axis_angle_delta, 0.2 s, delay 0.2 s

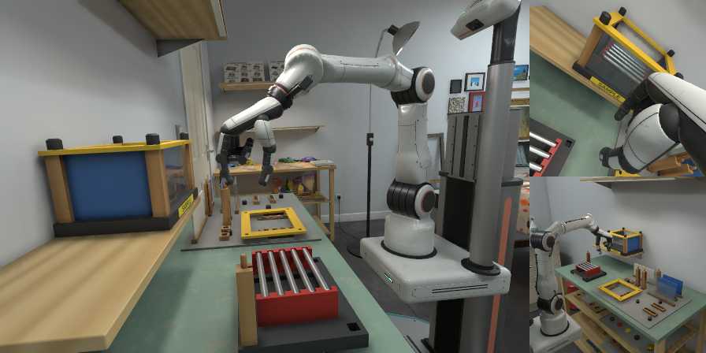R 606 199 231, 7 1 -100, 100 -2 7, 37, tips 21 24 177, 22 102 178, 9 62 106, -14 57 94, -30 55 85. Base. Camera 599 813 342, -7 -98 -18, -100 8 -5

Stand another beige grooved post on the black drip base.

position: 1.2 -8.5 0.0; rotation: -0.30 0.91 0.30 2.2; gripper: 1.4; thumb: 0.0 1.9 0.0; index: 0.0 -1.3 0.0; middle: 0.0 0.0 0.0; ring: 0.0 0.1 0.0; little: 0.0 0.0 0.0
base: 0.0 0.0 0.0
